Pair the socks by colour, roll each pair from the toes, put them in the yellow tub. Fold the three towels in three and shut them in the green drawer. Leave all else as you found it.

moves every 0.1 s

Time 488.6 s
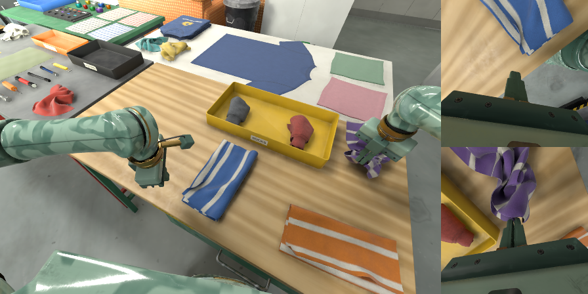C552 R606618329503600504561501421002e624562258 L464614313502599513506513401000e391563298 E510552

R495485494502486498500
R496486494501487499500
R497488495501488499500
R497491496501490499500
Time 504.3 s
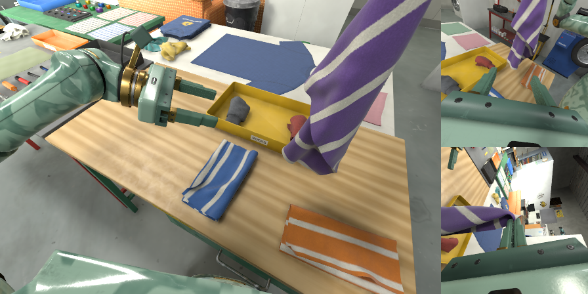C552 R559496321446521581489402517002e622548267 L499561323594534503503500400070e386567291 E510552

hold
hold
hold
hold
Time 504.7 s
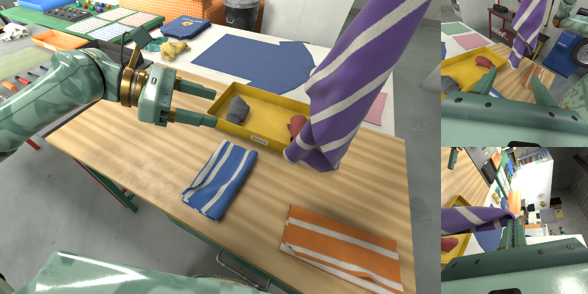C552 R559496321446521581489402517002e622548267 L499561323594534503503500400070e386567291 E510552

hold
hold
hold
hold
hold
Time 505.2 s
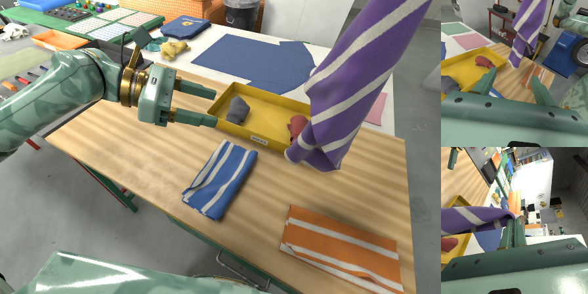C552 R559496321446521581489402517002e622548267 L499561323594534503503500400070e386567291 E510552

hold
hold
hold
hold
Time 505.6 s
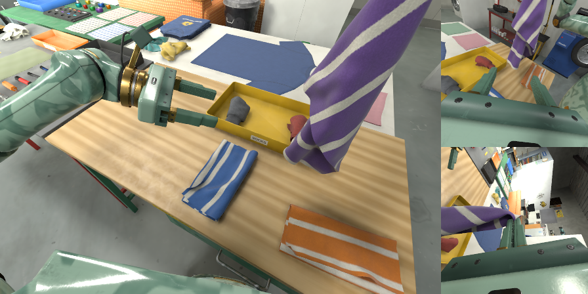C552 R559496321446521581489402517002e622548267 L499561323594534503503500400070e386567291 E510552

hold
hold
hold
hold
L504498505500503500500
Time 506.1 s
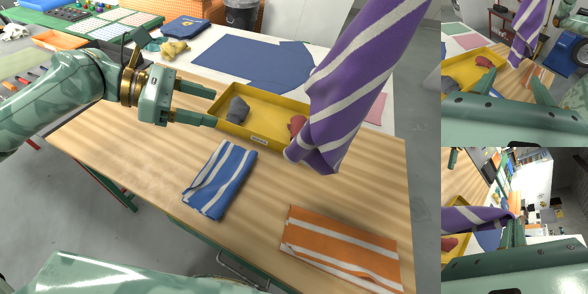C552 R559496321446521581489402517002e622548267 L499561323594534503503500400070e386567291 E510552

L510497511500506499500
L515496515499508499500
L517495517499509499500
L518495517500510499500
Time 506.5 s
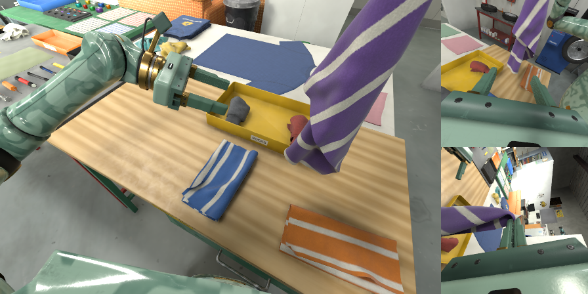C552 R559496321446521581489402517002e622548267 L506559330594533490489499401070e396569299 E510552

R500499499 L518494517501510499500
L518494517500509499500
L518494516500509499500
L519493515500510498500
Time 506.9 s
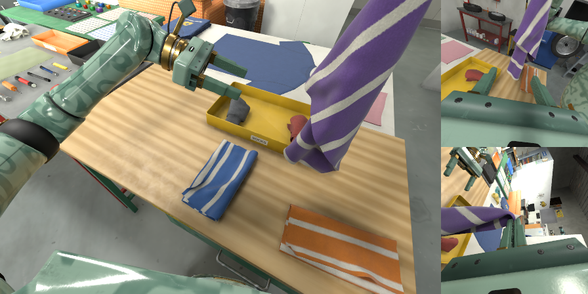C552 R559496321446521581489402517002e622548267 L513557337592531477476500403070e410568308 E510552

L521492514499510498500
L522491513499510499500
L522491513500510499500
L521492513500509499500
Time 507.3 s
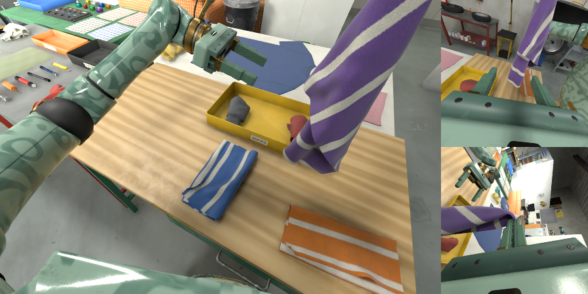C552 R559496321446521581489402517002e622548267 L524553344587528460458500409070e427563315 E510552

L519492511500508499500
L515493508500506500500e533488506
L511495505500504500500e526493503
L506497502500502500500
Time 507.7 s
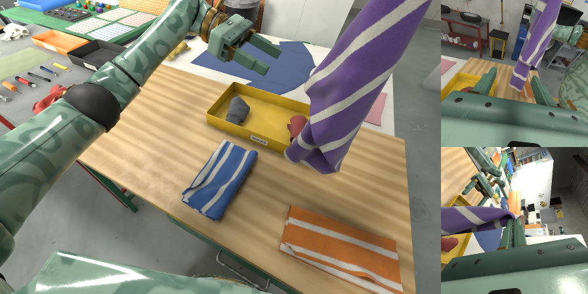C552 R559496321446521581489402517002e622548267 L530551347583528452450500414070e441558319 E510552

hold
hold
hold
L500500500
hold
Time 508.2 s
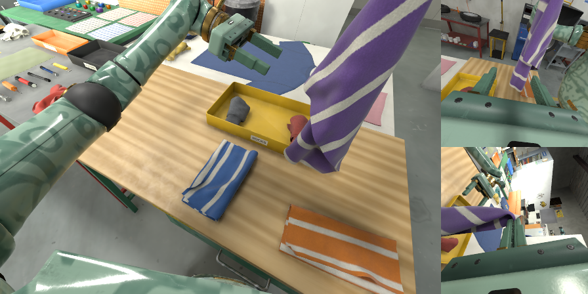C552 R559496321446521581489402517002e622548267 L530551347583528452450500413070e442557319 E510552

hold
hold
hold
R498499499500497500500 L498499498500501500500
R497499498500494500500 L496498498e501502499
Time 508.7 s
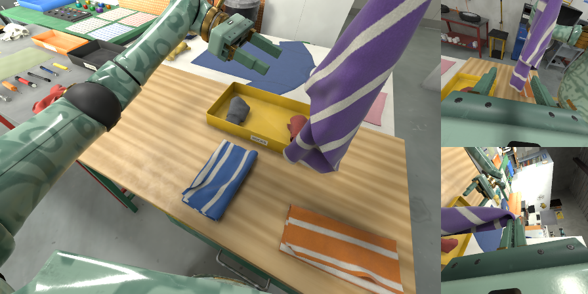C552 R558496321443521579488402517002e622548267 L529551347583528451449500414070e442557319 E510552

R496500497501492501500 L495497497501501501500e501503499
R495500496501490501500 L495497496e499502500
R494500495500489500500 L494497496501501501500e496501500
R494499495500488500500 L493497496501501502500
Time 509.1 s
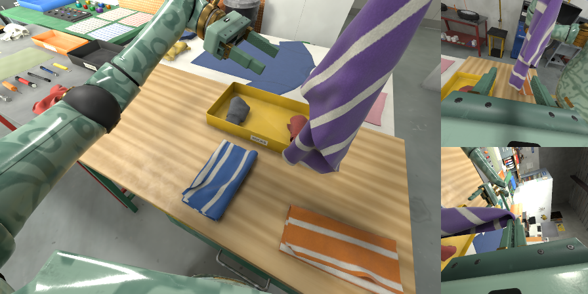C552 R556497319431520570486402514002e620551268 L527550346582530451448500414070e441559318 E510552

R494499495501488501500 L492497496501502502500
R494500495501487501500 L492496496501502501500
R493500495501487501500 L493496495501501501500
R493499495501488501500 L493497495501501502500
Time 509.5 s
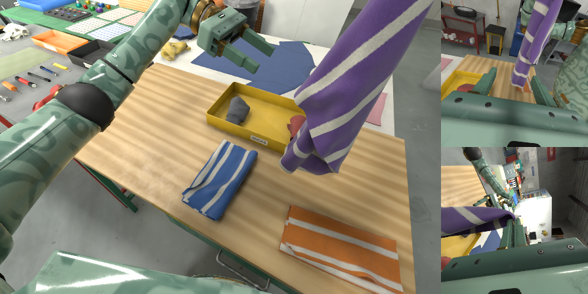C552 R553496317419518556485402510002e618554271 L524548344580533450447500415070e438558319 E510552

R494499495500488501500 L492497495501502502500
R495500495500488500500 L492497494
R494500496501488500500 L493497494501501501500
R493499495500488500500 L492497494501502502500
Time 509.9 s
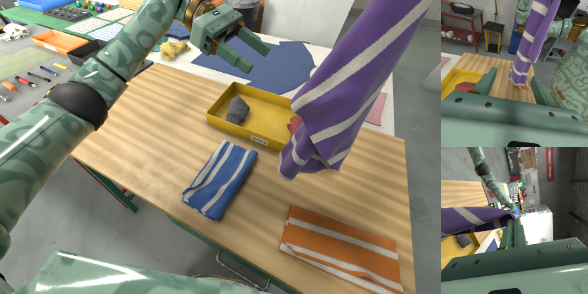C552 R551497315410517540484401507002e615555274 L520547342578535449445500417070e435557319 E510552

R493499495500488500500 L491497494
R494499495500487500500 L491497492501501501500
R494500495500487500500 L491496492501502501500
R493500495500487500500 L491496493501502502500
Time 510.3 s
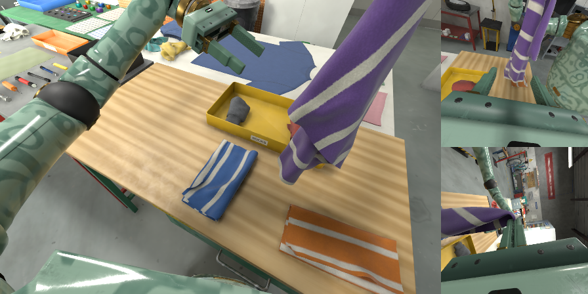C552 R548497313404517521483402504002e612554277 L516546339576538447443500418070e432557318 E510552

R494499495500488500500 L491497493
R495499496500489500500 L491497492501501501500
R495499496500490500500 L492497493501502501500
R495499496500491500500 L494497494
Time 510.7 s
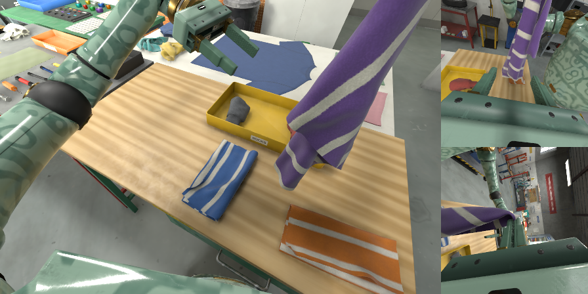C552 R546496312402517505483401501002e609553280 L513545336574540446442500419070e428556318 E510552

R497500497500493500500 L496498495500501501500
R498500498500495500500 L496499496
hold
L499499499
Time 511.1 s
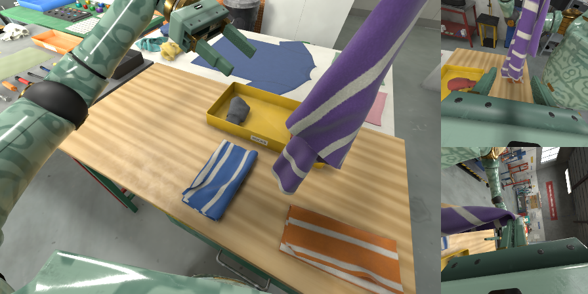C552 R545496311402517499483402500002e608552281 L512545335574540446441500419070e427556318 E510552

hold
hold
hold
hold
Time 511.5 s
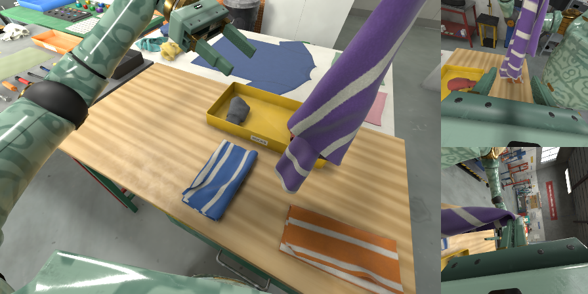C552 R545496311402517499483401500002e608552281 L512545335574540446441500419070e427556318 E510552

hold
hold
hold
hold
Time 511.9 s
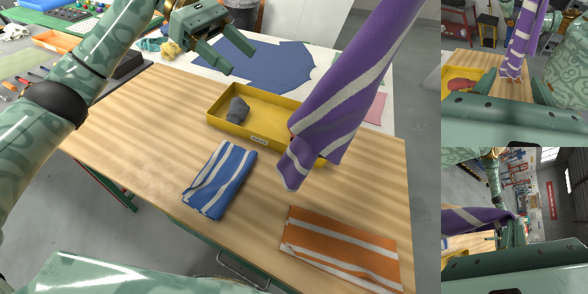C552 R545496311402517499483401500002e608552281 L512545335574540446441500419070e427556318 E510552

hold
hold
hold
hold
